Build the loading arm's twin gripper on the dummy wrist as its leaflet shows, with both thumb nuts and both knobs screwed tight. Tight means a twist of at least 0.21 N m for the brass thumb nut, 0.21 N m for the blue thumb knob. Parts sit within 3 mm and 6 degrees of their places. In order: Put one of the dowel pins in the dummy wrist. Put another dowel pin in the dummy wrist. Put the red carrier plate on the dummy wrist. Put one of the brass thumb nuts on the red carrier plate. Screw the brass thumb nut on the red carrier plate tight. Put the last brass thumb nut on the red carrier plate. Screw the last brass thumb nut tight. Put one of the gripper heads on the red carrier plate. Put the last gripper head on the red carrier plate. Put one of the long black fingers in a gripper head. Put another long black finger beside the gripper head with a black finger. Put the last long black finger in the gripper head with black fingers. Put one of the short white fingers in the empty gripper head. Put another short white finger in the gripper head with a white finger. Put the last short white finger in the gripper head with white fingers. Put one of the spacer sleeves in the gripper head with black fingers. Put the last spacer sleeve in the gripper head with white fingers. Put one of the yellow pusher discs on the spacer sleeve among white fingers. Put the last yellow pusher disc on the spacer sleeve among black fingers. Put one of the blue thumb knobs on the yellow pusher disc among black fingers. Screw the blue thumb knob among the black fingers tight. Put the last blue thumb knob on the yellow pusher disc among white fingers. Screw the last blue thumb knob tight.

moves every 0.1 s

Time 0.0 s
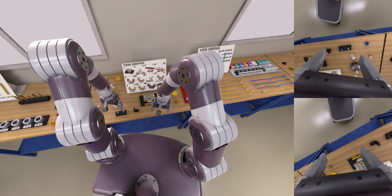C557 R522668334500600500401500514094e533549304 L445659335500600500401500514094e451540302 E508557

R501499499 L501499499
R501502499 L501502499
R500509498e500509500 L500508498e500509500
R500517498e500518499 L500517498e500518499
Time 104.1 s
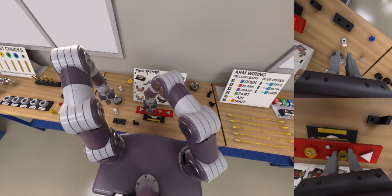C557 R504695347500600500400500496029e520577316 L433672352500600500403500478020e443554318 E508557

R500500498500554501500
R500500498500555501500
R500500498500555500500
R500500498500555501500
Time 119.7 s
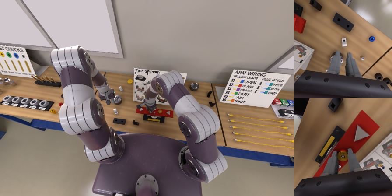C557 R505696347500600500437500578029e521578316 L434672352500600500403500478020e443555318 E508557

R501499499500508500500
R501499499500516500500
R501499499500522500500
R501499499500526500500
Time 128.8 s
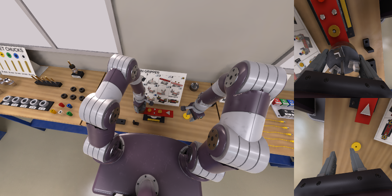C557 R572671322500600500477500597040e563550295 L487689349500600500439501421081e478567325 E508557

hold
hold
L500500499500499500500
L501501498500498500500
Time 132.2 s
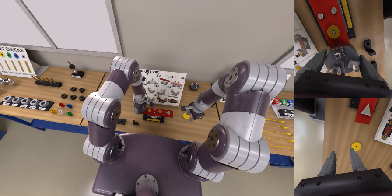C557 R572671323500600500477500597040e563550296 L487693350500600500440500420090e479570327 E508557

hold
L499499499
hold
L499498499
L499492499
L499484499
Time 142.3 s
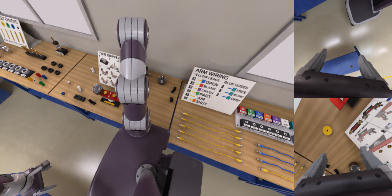C561 R491659380499600500453500588093e489548333 L375671229500600500560500420090e408554217 E431561

R552510543501525499500
R552518543501526499500
R552527543501526499500
R551534544501525499500
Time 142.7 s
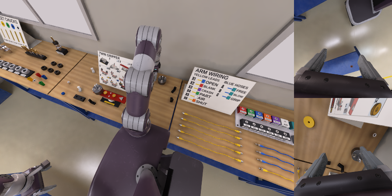C561 R513668399498600499489501599093e501561347 L375671229500600500560500420090e408554217 E431561

R551538544501525498500
R549538542501524498500
R540534533502519499500
R530529524502514499500
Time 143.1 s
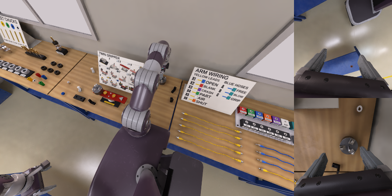C561 R532683414498600499521501598093e512585359 L375671229500600500560500420090e408554217 E431561

R517520513502508499500
R507512504502504499500
R501504501
hold
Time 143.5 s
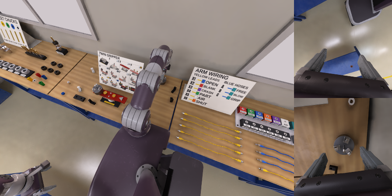C561 R535688417499600500526500596093e515594362 L375671229500600500560500420090e408554217 E431561

hold
R500500499
hold
hold
R500499498
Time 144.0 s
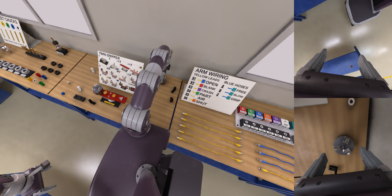C561 R535688417499600501526500597093e515594361 L375671229500600500560500420090e408554217 E431561

R499499497
hold
hold
hold
R501499500
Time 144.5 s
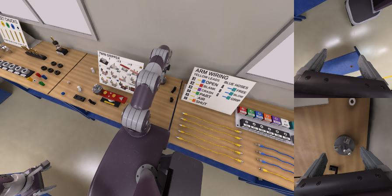C561 R534688417499600501526500597093e515594361 L375671229500600500560500420090e408554217 E431561

R502500501
R503505501
R502512500
R501518500
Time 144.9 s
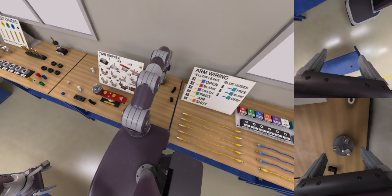C561 R535691418499600501526500597093e515597362 L375671229500600500560500420090e408554217 E431561

R499524499
R499527499
R500527500
R500526499
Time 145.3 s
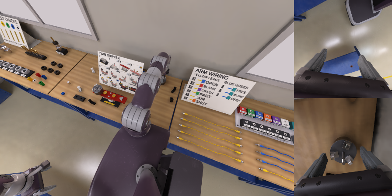C561 R535703418499600500526500597093e515608363 L375671229500600500560500420090e408554217 E431561

R500522499
R500515499
R500508499
hold
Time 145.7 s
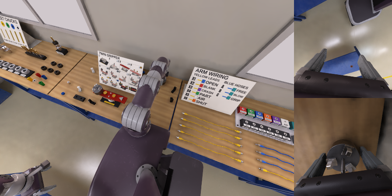C561 R535710418499600500526500597093e515615363 L375671229500600500560500420090e408554217 E431561

hold
R500499499
hold
R500499499500500500460
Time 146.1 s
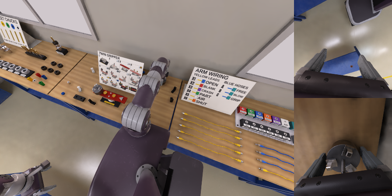C561 R535711418499600500526500597093e515615363 L375671229500600500560500420090e408554217 E431561

R500498499500500500460
R500498498500500500460
hold
hold
R500499499500500500460
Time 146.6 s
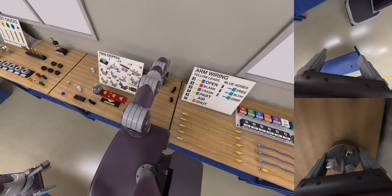C561 R535710418499600500526500597081e515615363 L375671229500600500560500420090e408554217 E431561

R500499499500500500490
R500499499500500500490
R500499499500500500490
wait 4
R500493499
R500485499
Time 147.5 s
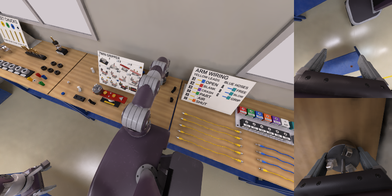C561 R535709418499600500526500597081e515614363 L375671229500600500560500420090e408554217 E431561

R501469499
R499454495
R493446485500499500500
R486445474500497500500
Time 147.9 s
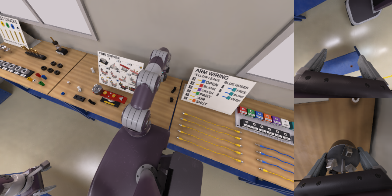C561 R533692414500600501525499597081e514596361 L375671229500600500560500420090e407554217 E431561

R476450460499495500500
R468457451499494500500
R462471447499493501500
R459484449498493501500
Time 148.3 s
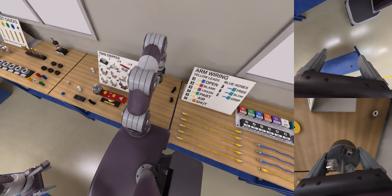C561 R519677394500600502516498599081e507569351 L375671229500600500560500420090e408554217 E431561

R456492452498493500500
R454496456499493500500
R451498459499493501500
R450498462499493501500
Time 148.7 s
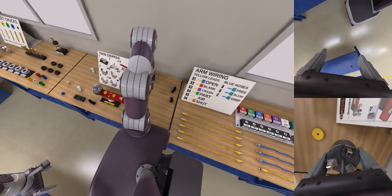C561 R499676376500600501506499600081e496559342 L375671229500600500560500420090e408554217 E431561

R448498465499492501500
R445497469499492501500
R442497473499493501500
R440499477500493501500
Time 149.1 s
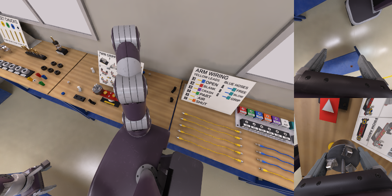C561 R475676365500600500495500600081e482555337 L375671229500600500560500420090e408554217 E431561

R438503480500493501500
R438508482499493501500
R446516487499494501500
R456521492500495501500
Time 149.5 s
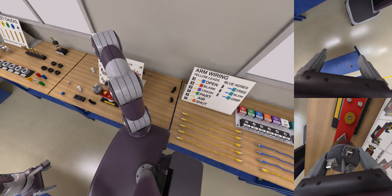C561 R451682359501600500485500599081e465559336 L375671229500600500560500420090e409554218 E431561

R473518495
R488510497
R497503498
hold
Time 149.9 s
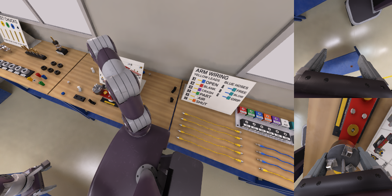C561 R446687358500600500484500599081e459564337 L376671229500600500560500420090e409554217 E431561

hold
R500498499500499500500
hold
hold
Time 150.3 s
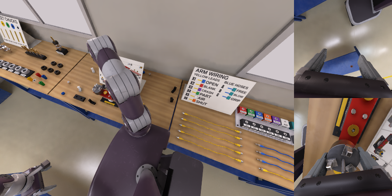C561 R446687358500600500483500599081e459565337 L375671229500600500560500420090e409554217 E431561

hold
hold
R501496499
hold
R501497499
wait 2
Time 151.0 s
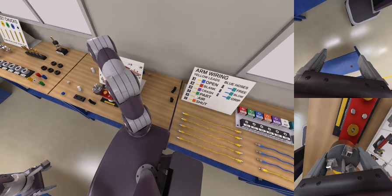C561 R446687358500600500483500599081e459564337 L375671229500600500560500420090e409554217 E431561

R501498499
R501500500
R501502501
R501503501
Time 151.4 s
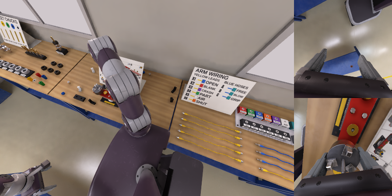C561 R446689359500600500483500599081e459565338 L375671229500600500560500420090e408554217 E431561

R501502500
R501501499
R501500498
R501501498
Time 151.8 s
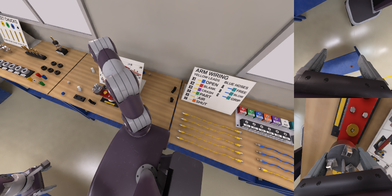C561 R446690359500600500483500599081e458567339 L375671229500600500560500420090e408554217 E431561

R501502499
R501504499
R501503499
R501501498
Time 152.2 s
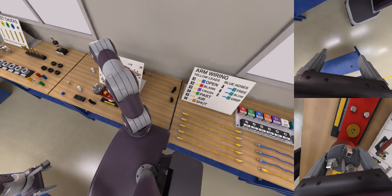C561 R446692359500600500483500599081e458569340 L376671229500600500560500420090e409554217 E431561

R501500498
R501501498
R501502498
hold
R501498499
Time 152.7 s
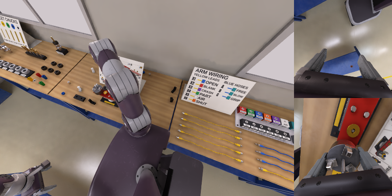C561 R446693359500600500483500599081e457569340 L375671229500600500560500420090e408554218 E431561

hold
hold
hold
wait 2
R501498499500500500514
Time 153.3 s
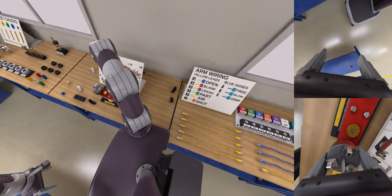C561 R446692359500600500483500599081e458569340 L375671229500600500560500420090e409554217 E431561

R501497499500500500508
hold
hold
hold
hold
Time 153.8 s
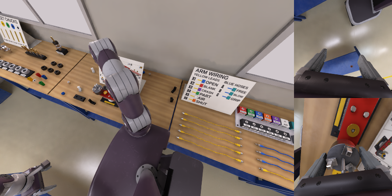C561 R446692359500600500483500599089e458568340 L375671229500600500560500420090e408554218 E431561

hold
R501493498
R501484498
R501470499
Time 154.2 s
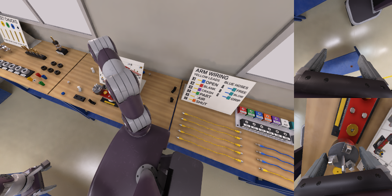C561 R446687358500600500483500599089e459566338 L375671229500600500560500420090e408554217 E431561

R501459499
R498454497
R493456493500497500460
R481466485500492500460
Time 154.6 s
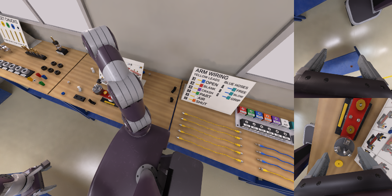C561 R444669357499600501480499598065e463553329 L375671229500600500560500420090e408554218 E431561

R467478477499486500460
R454490473499481499476
R444497474499477500500
R441506480499476500500
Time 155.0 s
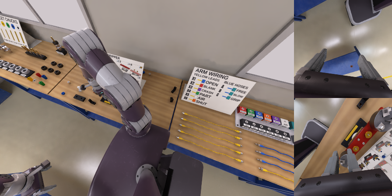C561 R423666347500600501452500588026e455551321 L375671229500600500560500420090e408554218 E431561

R441514488499476501500
R441526497499475501500
R440535506500475501500
R440543516500475502500
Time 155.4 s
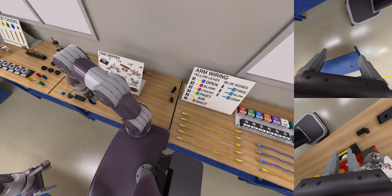C561 R397678347501600500424501565026e437565322 L375671229500600500560500420090e409554218 E431561

R441547524500476502500
R449544527500479502500
R460537525501483502500
R476525517501489502500
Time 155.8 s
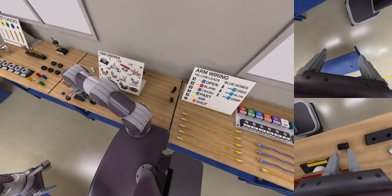C561 R378695357501600500409501542026e425592329 L376671229500600500560500420090e409553217 E431561

R489514508501495502500
R496506503
R500502500
hold
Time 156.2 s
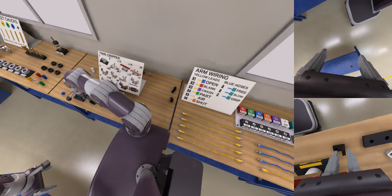C561 R376698359500600500408500539026e423598330 L376671229500600500560500420090e409553218 E431561

hold
hold
hold
R500499500
hold
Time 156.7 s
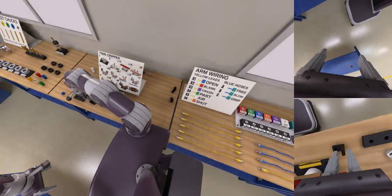C561 R376698359500600500408500539026e423598330 L376671229500600500560500420090e409554217 E431561

hold
hold
R501502501
R501507501
R501512501
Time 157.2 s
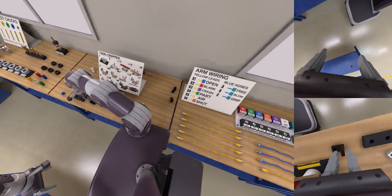C561 R376701360500600500408500539026e423600330 L376671229500600500560500420090e409554218 E431561

R501516500500501500500
R501514500
R502509500
R501503500
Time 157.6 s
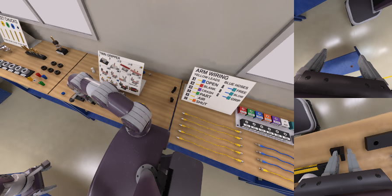C561 R376706360500600500408500540026e423605331 L376671229500600500560500420090e409554217 E431561

R501500499
hold
hold
hold
R501499499500500500474
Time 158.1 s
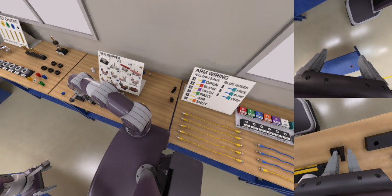C561 R376706360500600500408500540023e423606331 L376671229500600500560500420090e409554217 E431561

R501498499
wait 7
R501498499
hold
hold
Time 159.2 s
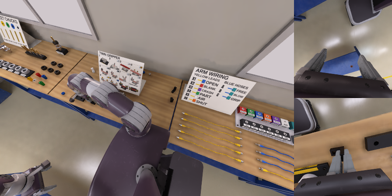C561 R376706360500600500408500540010e423605331 L376671229500600500560500420090e409553217 E431561

R501492499
R501484499
R501471499
R502460499500499500500
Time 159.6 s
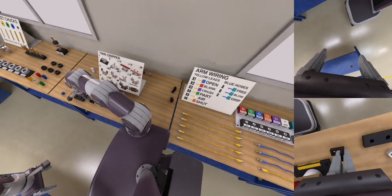C561 R376698360499600500408499540010e423600330 L376671229500600500560500420090e409554217 E431561

R502450501500495500500
R503447503500489499500
R506446505500479499500
R509448507500470499500
